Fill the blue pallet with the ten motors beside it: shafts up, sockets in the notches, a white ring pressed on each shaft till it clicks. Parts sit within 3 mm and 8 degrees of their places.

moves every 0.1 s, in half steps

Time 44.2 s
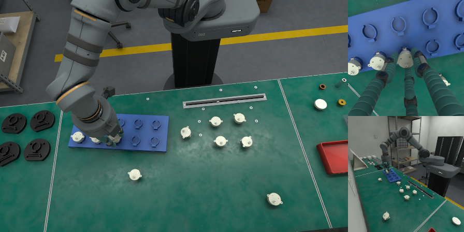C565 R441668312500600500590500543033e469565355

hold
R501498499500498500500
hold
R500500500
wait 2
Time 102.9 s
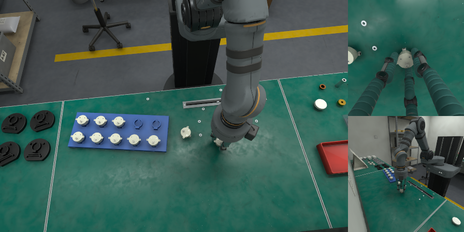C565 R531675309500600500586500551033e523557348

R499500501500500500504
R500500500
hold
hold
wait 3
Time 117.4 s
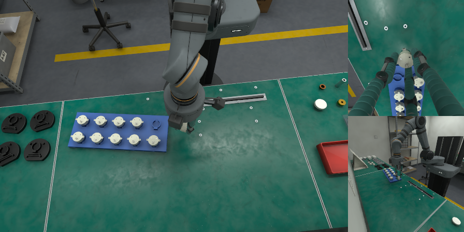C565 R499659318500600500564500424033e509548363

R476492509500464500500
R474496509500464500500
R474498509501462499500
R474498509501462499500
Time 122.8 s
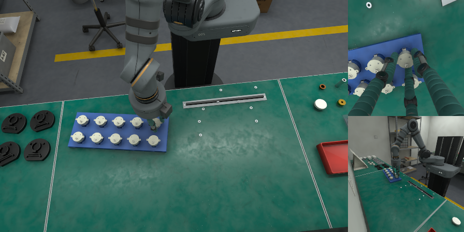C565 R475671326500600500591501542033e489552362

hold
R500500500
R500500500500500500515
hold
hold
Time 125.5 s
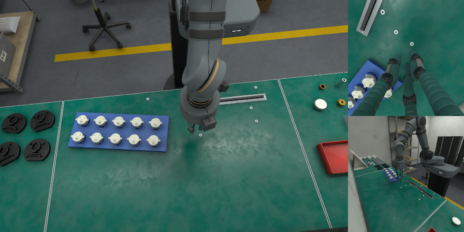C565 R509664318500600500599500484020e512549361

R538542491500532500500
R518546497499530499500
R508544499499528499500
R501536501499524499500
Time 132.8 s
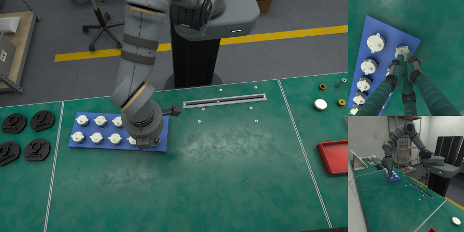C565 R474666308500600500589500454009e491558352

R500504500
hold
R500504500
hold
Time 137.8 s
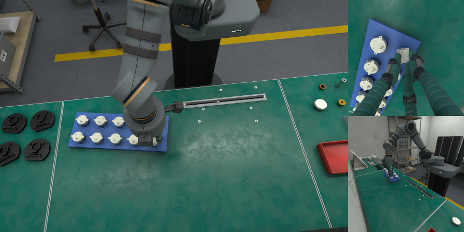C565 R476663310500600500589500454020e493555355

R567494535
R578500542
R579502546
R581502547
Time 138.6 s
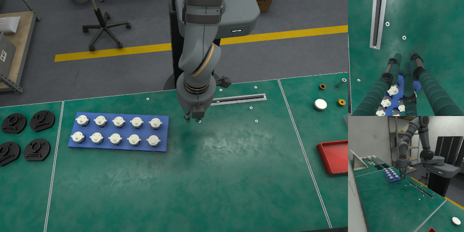C565 R507663327499600499589500454020e513546368

R538554520
R516560509
R503552503
R497536500
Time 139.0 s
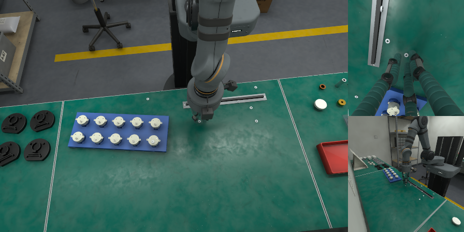C565 R515674331499600500589501454020e516550359

R499520499
R499508499
hold
hold
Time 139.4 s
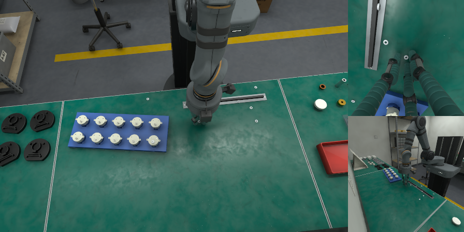C565 R514678331500600500589500454020e516551356

hold
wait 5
R500504500
R501508499500500500495
R503508500
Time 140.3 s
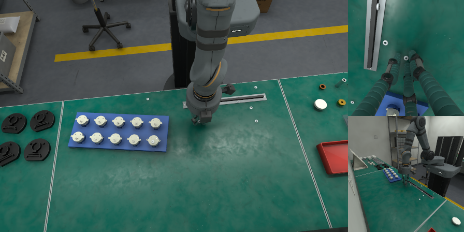C565 R514679331500600500589500454020e516551355

R501506501
hold
R500502500500500500492
hold
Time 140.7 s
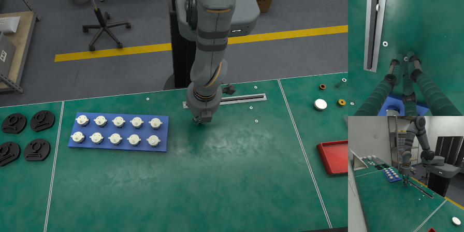C565 R514679331500600500589500454010e516552355

hold
hold
hold
hold
R499494499
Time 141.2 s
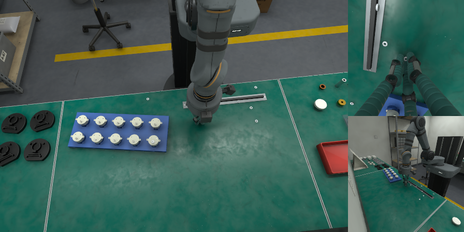C565 R515679331500600500589500454009e516552355

R499484499
R499466501
R499450501
R487436494
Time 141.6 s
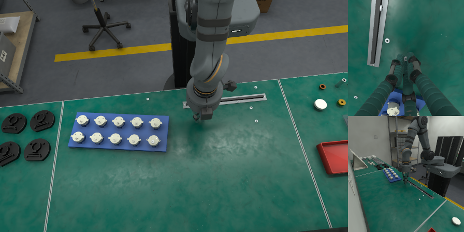C565 R514673331500600500589500454009e516548361

R469432486
R443450477
R420474467
R408492462
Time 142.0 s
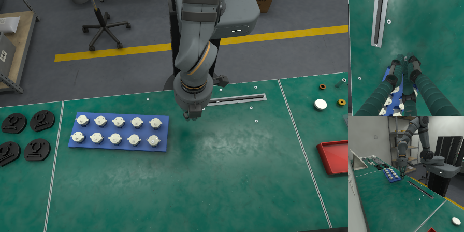C565 R503662326500600500589500454009e510546367

R409498465
R409500467
R406498468
R404498466
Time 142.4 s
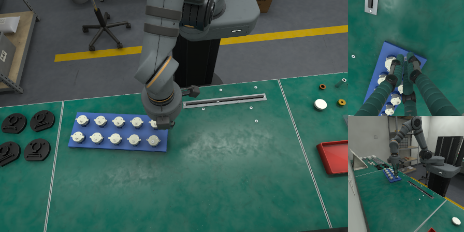C565 R484661319500600501589500454009e498550361

R406498465
R410498466
R417500470
R432508474
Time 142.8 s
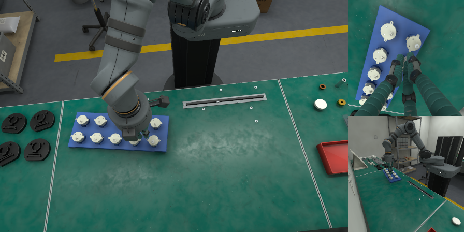C565 R467661312500600501589500454009e486556356

R448516481
R470518489
R488516495
R499510499
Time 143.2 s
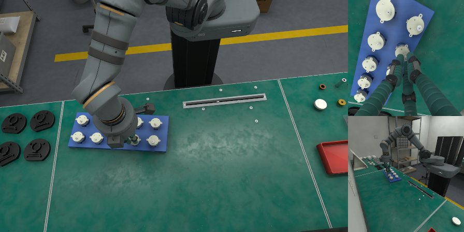C565 R457665309500600501589500454009e481561353

hold
hold
hold
hold
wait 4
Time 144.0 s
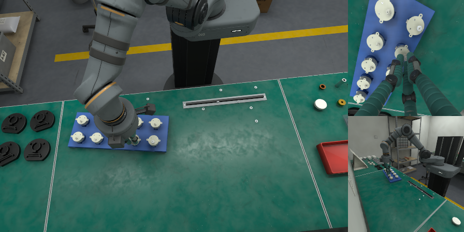C565 R457665309500600500589500454009e481561353

R500504503
R500506503
hold
R499502501
hold
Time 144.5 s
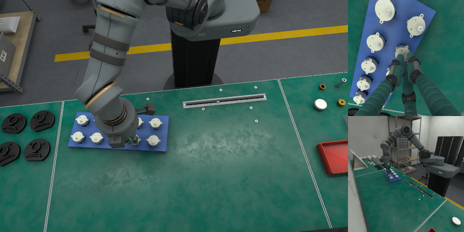C565 R457666309500600500589500454009e481561353

hold
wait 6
R503500500
R503502500
hold
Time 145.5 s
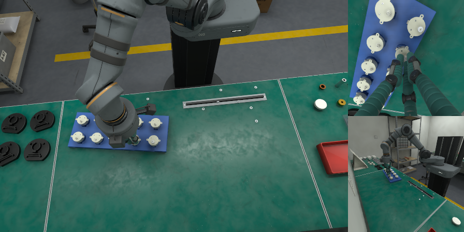C565 R457666309500600500589500454009e481561353

R500504500
R500504500
hold
R500502500
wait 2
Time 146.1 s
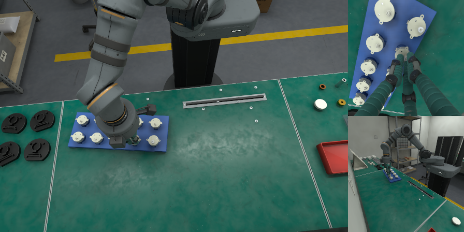C565 R457667309500600500589500454009e481561353

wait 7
R500498500
hold
R500498500
hold
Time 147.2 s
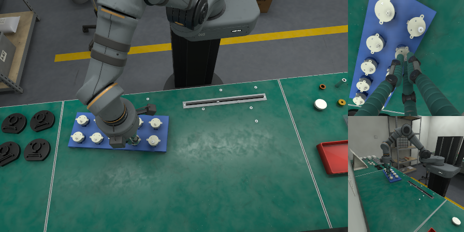C565 R457667309500600500589500454009e481561353

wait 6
R500502500
R500506500
R501510501
R501512501
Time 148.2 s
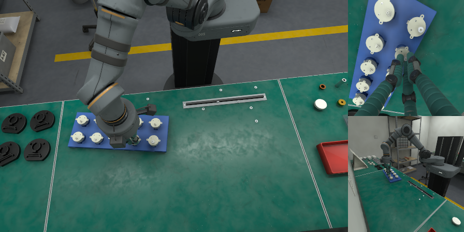C565 R457667309500600500589500454009e481561352

R501514501
R501516501
hold
R503516503
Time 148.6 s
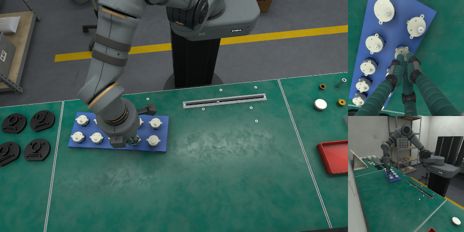C565 R457667309499600499589500454009e481561352

hold
hold
hold
hold
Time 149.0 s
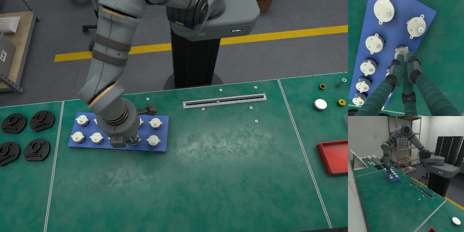C565 R457667309499600499589500454009e481561353

hold
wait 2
R501508501
R501502501
hold
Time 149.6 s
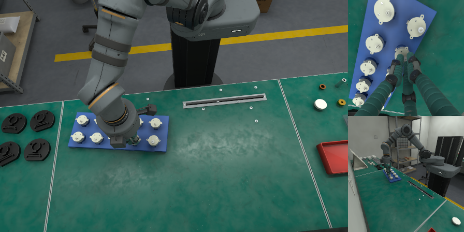C565 R457667309499600500589500454009e481561353

R501502501
hold
hold
R500502500500500500511
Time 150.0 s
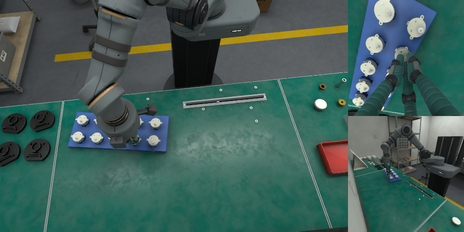C565 R458667309500600500589500454009e481561353

hold
hold
hold
hold
hold
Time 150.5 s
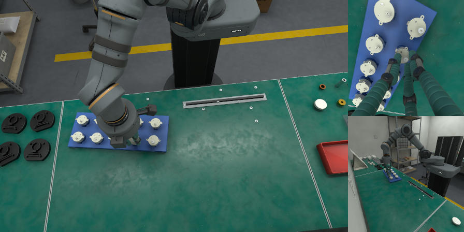C565 R458667309500600500589500454020e481561352

R500492500
R500484503
R502478515
R506478535
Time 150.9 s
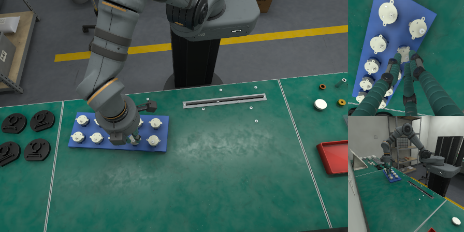C565 R458664311500600500589500454020e482559354

R509484556
R513494573
R515502585501500499500e504468556
R514506593
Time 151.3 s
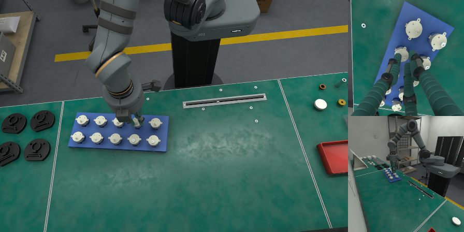C565 R461663328500600499589500454020e484552365

R513504597
R517502595
R520502592
R520508587
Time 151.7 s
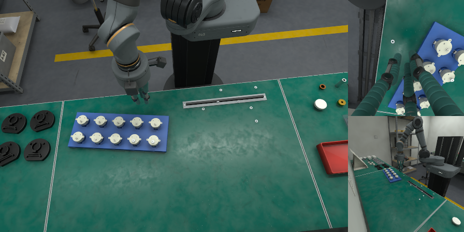C565 R464663345500600499589500454020e486546379

R514530566
R507554541
R501560520
R499552507
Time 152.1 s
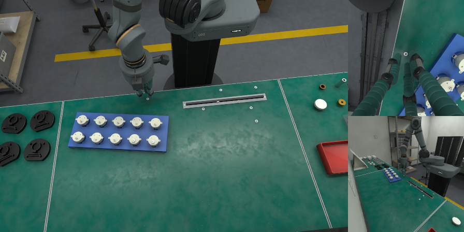C565 R465674356500600500589500454020e483547378

R499534501
R500520500
R500510500
hold
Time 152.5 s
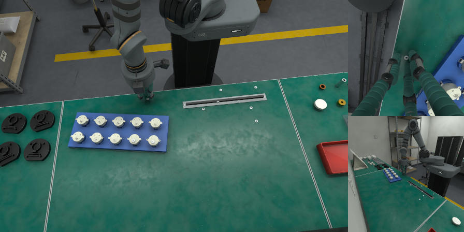C565 R465678356500600500589500454020e479550373

hold
hold
R501502499
R501506499500500500495e505504488
R501508499
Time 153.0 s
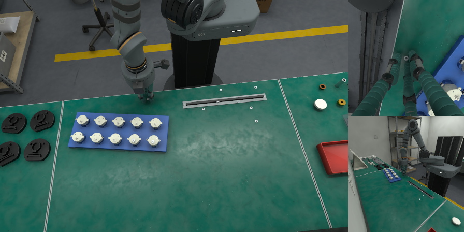C565 R465679356500600500589500454019e479550372

R501506499
hold
hold
hold
R500504500500500500492
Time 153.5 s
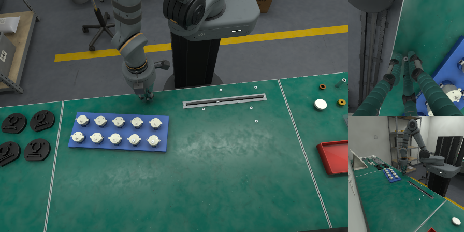C565 R466679356500600500589500454015e479550371

hold
hold
hold
hold
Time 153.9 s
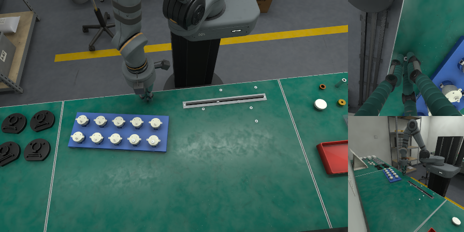C565 R466679356500600500589500454009e479550371

R500502500500500500497
hold
hold
R500494500
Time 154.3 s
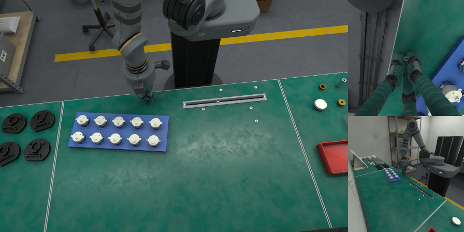C565 R466679356500600500589500454009e479550371

R500484500
R500466500
R499450499
R491436486
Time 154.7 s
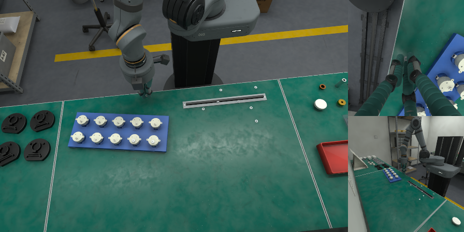C565 R465671355500600500589500454009e484547377

R482434469
R468454445
R457478425
R454496414
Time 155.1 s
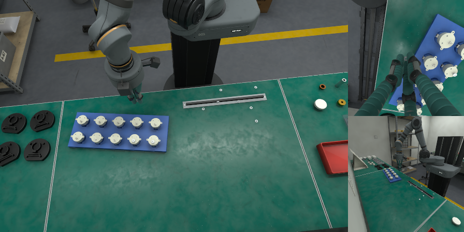C565 R458662342500600500589500454009e485547377

R455500412
R454500414
R451500414
R452502415
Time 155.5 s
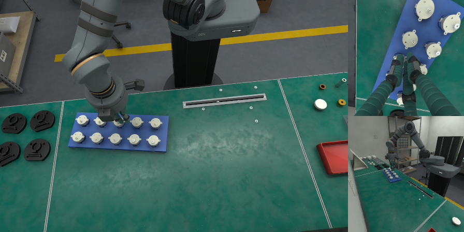C565 R448662324501600501589500454009e478554364

R457504419
R465508431
R474512448
R484514470
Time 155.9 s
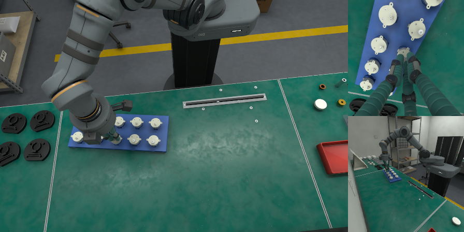C565 R442664311500600501589500454009e472564354

R491514489
R496508499
hold
R500500500
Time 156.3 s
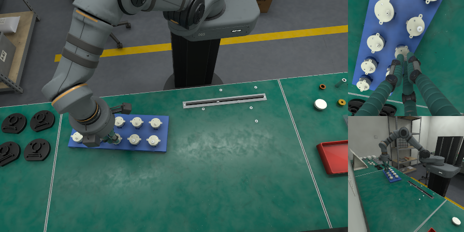C565 R441666310500600500589500454009e471565353

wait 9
R499500501
R499502501
R499504501
R499504501
